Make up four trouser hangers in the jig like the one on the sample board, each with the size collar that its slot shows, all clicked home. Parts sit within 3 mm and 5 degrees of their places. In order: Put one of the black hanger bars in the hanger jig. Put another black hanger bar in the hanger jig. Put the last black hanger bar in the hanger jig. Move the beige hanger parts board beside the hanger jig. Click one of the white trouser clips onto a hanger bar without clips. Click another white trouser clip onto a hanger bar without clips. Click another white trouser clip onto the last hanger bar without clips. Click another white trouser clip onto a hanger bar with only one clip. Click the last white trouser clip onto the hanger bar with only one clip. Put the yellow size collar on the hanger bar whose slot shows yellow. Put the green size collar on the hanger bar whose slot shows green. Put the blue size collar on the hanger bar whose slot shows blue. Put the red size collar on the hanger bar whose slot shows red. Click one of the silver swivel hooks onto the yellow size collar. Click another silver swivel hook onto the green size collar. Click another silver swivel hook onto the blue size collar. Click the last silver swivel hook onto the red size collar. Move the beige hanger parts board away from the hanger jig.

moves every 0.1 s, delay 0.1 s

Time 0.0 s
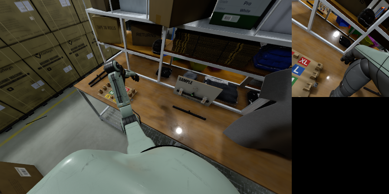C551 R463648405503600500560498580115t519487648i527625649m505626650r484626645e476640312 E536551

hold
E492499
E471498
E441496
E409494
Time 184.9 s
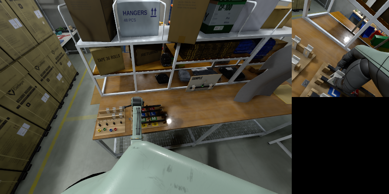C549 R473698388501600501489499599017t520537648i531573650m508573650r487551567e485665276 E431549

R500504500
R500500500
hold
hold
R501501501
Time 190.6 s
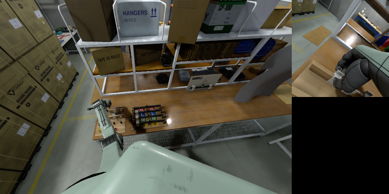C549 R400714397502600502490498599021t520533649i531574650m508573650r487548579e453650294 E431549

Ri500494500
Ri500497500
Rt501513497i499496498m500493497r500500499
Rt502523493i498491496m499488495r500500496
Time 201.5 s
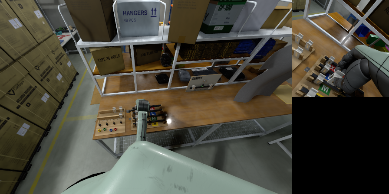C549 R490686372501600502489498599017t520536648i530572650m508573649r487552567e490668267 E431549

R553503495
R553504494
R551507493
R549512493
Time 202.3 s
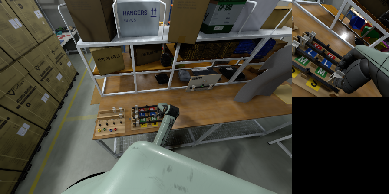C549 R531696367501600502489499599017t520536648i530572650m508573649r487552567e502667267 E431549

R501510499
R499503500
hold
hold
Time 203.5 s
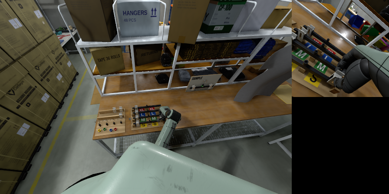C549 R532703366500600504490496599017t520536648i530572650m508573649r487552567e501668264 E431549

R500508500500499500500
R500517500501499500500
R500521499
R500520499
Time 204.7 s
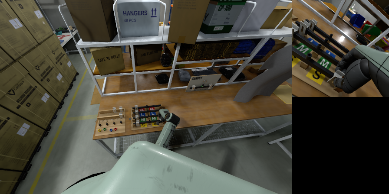C549 R533712367500600505489495599017t520536648i530572650m509573649r487552567e500669263 E431549

hold
Rt500500499i500501499m500501499
Ri500502500m500501500
Rt500496500i500505500m500505500r500500501
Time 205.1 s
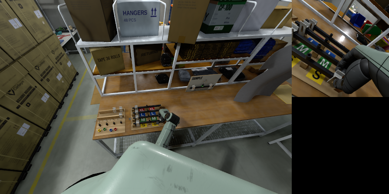C549 R532712367500600505489495599021t520534648i530573650m508574649r487552567e500669262 E431549

R499496499t500493501i500509500m500507501r500498505
R499486499t500494501r500499506
R494477500t500498500m500504500r500499506
R481474504t500501500i500501500r500499506
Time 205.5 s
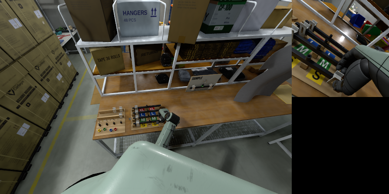C549 R532708366500600505489495599035t519528649i530582650m508581650r487551573e500669262 E431549

R468476508t500502500r500498505
R458481511r500498504
R453486513
R451490514499499500500
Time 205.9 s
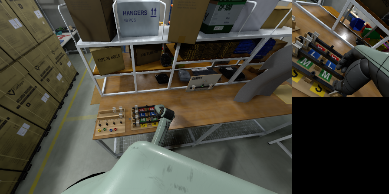C549 R517699370500600505490495599034t520530649i530582650m509582650r487548579e496669264 E431549

R450492514r500500501
R451494514
R452495514
R451495513500500500500
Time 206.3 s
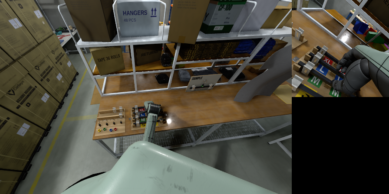C549 R495696377501600504489496599034t520530649i530582650m509582650r487548580e490668268 E431549

R450496513
R449499513
R449501513500500501500
R449501513499500500500
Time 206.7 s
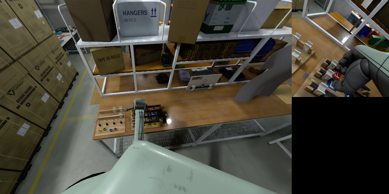C549 R472695383501600503489497599034t520530649i530582650m509582650r487548580e484667273 E431549

R449501512
R450501513
R451503513
R452503512
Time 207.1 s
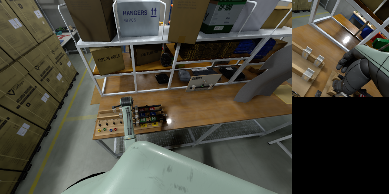C549 R450695389502600502489498599034t520530649i530582650m509582650r487548580e476663280 E431549

R452505512500500500500
R452508514
R455511513
R461514511
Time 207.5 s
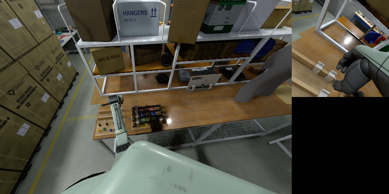C549 R428698395502600501489499599034t520530649i530582650m509582650r487548580e466657288 E431549

R470516508
R484517505
R494514502
R500507500
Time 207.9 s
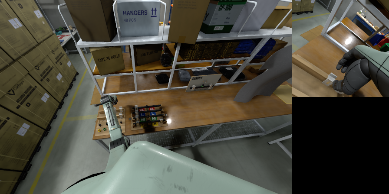C549 R417706398502600501489499599034t520530649i530582650m509582650r487548580e462654291 E431549

hold
R501500500
hold
hold
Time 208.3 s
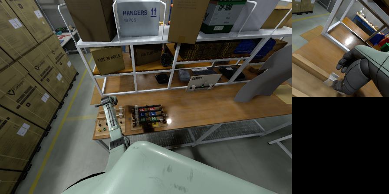C549 R417707399502600502489498599034t520530649i530582650m509582650r487548580e462655291 E431549

R499508500t500501500i500498500m500499500
R498515500t500504500i500495500m500496500
R499517500t500505500i501494500m500495500
R499515500i500494500m500495500
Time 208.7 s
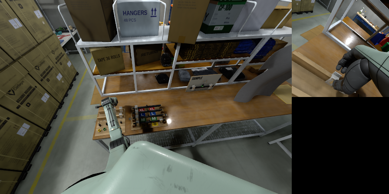C549 R416712399502600502489498599027t520533649i531578650m509579650r487548580e462655291 E431549

R500509500t500504500i500494500m500495500
Rt500504500i500494500m500495500
Rt500499500i500496500m500495500
Rt500505499i500496499m500498499
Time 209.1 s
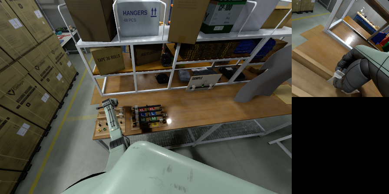C549 R416714399502600502489498599020t520534649i531573651m509574650r487548580e462655291 E431549

Rt501516495i499492497m499495497r500500497
Rt502527491i498488495m499491495r500500496
Rt503529490i497486495m499488495
Rr500500496
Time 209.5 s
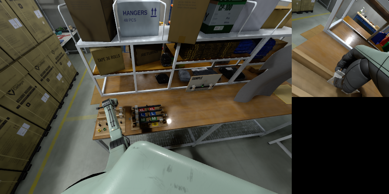C549 R417714399502600502489498599017t519537648i531572650m508573649r487548576e462655291 E431549

R500498500
R500489500i498485495r500500497
R500478499r500501497
R501466499
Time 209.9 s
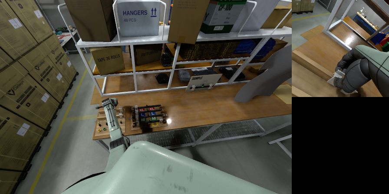C549 R417709398501600502489498599017t519537648i531572650m508573649r487549572e462655290 E431549

R504459498r500501497
R520463496
R538473493r500501497
R549482492
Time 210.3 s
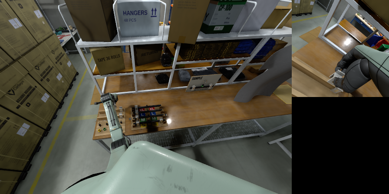C549 R425694397502600503489497599017t519537648i531572650m508573649r487550569e466657289 E431549

R553486493
R554490493t504527491r500501499
R553493492
R553495493
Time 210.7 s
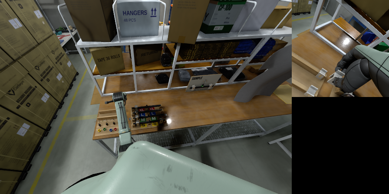C549 R448689393501600503489498599017t519537648i531572650m508573649r487551567e475661284 E431549

R553495494
R554495494
R555496494
R554498492
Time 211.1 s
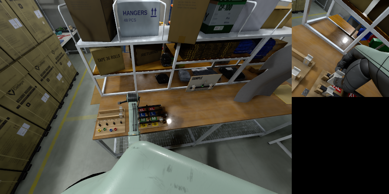C549 R473686390501600503489498599017t519537648i531572650m508573649r487551567e485663281 E431549

R552500491
R553501492
R554501493
R553503493
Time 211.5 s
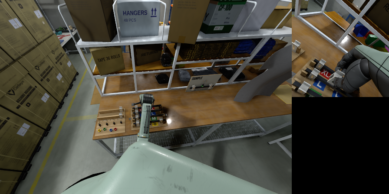C549 R497687386501600502489498599017t519537648i531572650m508573649r487551567e493664279 E431549

R551505492
R552509491
R552514491
R545518493
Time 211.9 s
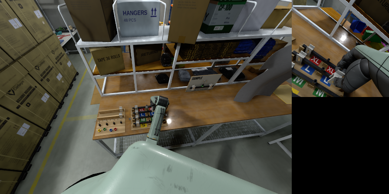C549 R520691382501600502489498599017t519537648i531572650m508573649r487551567e501663278 E431549

R535520496
R521520497
R510518497
R502511498
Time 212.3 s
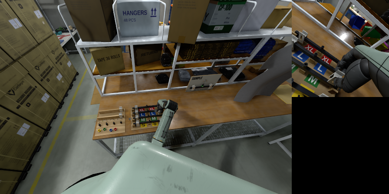C549 R530700380501600502489498599017t519537648i531572650m508573649r487551567e504663276 E431549

hold
hold
hold
R500499500501501501500
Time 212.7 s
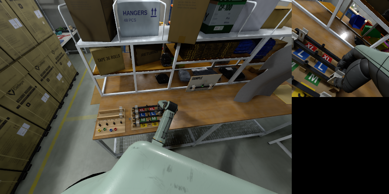C549 R531700380502600502489498599017t519537648i531572650m508573649r487551567e504664276 E431549

R499500500502502501500
R499503500
R499506500500501500500
R500505500
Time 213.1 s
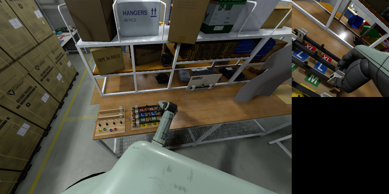C549 R530702381501600504492497600017t519537648i531572650m508573649r487551567e504664275 E431549

hold
hold
R499500500
hold
hold
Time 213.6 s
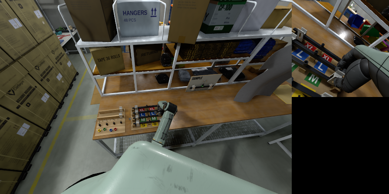C549 R530702381501600503492497600017t519537648i531572650m508573649r487551567e503664275 E431549

R500510500500499500500
R501520500
R501522500
R500519500
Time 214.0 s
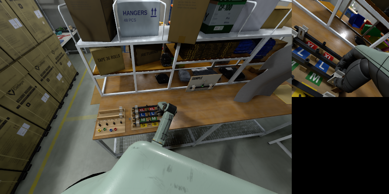C549 R530708381500600503491497600017t519537648i531572650m508573649r487551567e503664274 E431549

R500516499
R499512499
R500509499
hold
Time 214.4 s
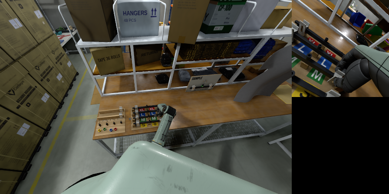C548 R530712382501600504491496599016t520537648i531572650m508573649r487551567e503665274 E431549

hold
R499503499t502514496i499492497m500494498
R499499499t500501500i500501500m500500501
R499499500t500499500m500501500
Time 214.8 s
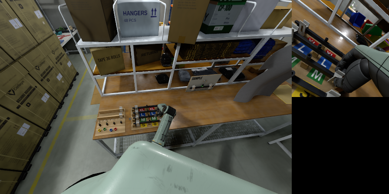C549 R530712381501600504491496600017t520537648i531572650m509573649r487551567e503665273 E431549

hold
Rt500500499i500501500m500501499
hold
R500499500t500496500i500505500m500505500r500500501
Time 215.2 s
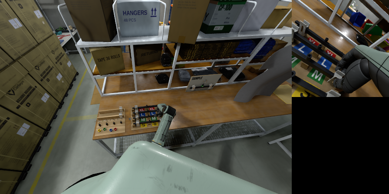C549 R530712381501600503491497600021t519534648i531574651m508575649r487551567e503665273 E431549

R500494500t500493500i500509499m500507500r500498506
R500484500i500507499
R493476500t500498501i500504500r500499506
R480472501t500501500r500499507
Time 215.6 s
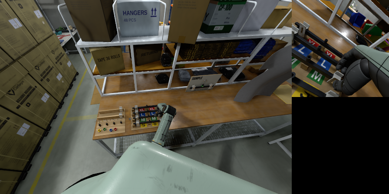C549 R530707381501600504491497600035t519528648i531582650m508582649r487549573e503665274 E431549

R467474501
R457479500r500499504
R451485499i500499500
R449489499499499500500r500500501
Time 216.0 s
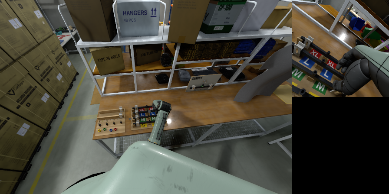C549 R514697381501600504491496600034t519530648i531583650m508582649r487548579e496666272 E431549

R449492499
R448495499
R447498500
R448499501
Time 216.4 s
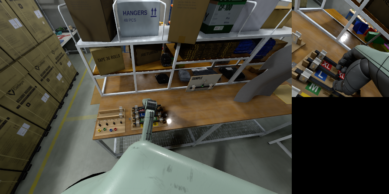C549 R490694381501600503490497599033t519530648i531582650m508582649r487548580e489667271 E431549

R449499501
R450499502499499500500
R450500502
R449503501
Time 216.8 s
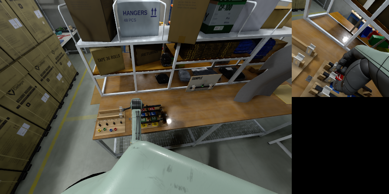C549 R468693382502600502490498599033t519530648i531582650m508582649r487548580e482667272 E431549

R449507500
R449512501
R453517501500499500500
R462520500
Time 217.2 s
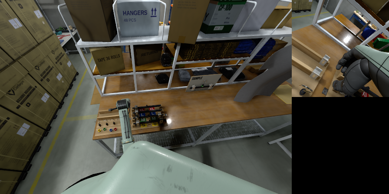C549 R445698382502600501489499599033t519530648i531582650m508582649r487548580e475666274 E431549

R474520500
R487518499
R496513499
R499506499
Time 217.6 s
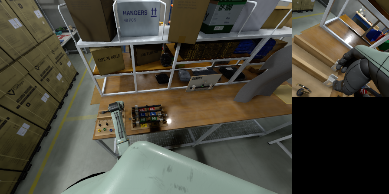C549 R435706382502600501489499599033t519530648i531582650m508582649r487548580e473665273 E431549

R500501499
hold
hold
R501507501t500502501i500496500m500498501
